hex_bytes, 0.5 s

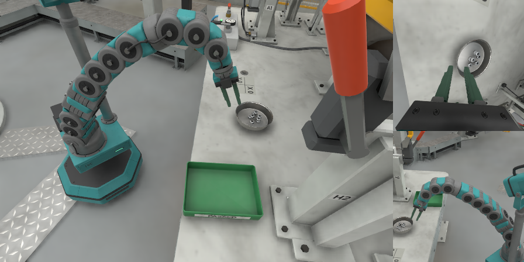R 161 484 575, 40 92 -3, 91 -40 -7, 27. Camera 579, 3 75 66, 100 -4 0

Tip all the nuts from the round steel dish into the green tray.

7F27E789F83F800806A99
